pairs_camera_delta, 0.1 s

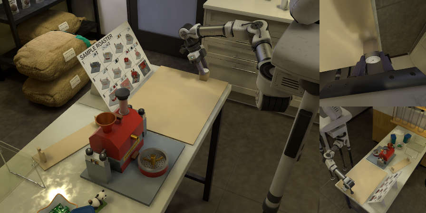R 232 -186 1661, 44 82 35, 47 -55 69, 40. Base. Camera 947, 0 -79 -62

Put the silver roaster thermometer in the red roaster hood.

position x=+0 y=-18 z=-14 rotation rx=+0.0 ry=+0.2 rz=+0.2 grip=-10 | base forward=+0 left=+0 turn_left=+0.0
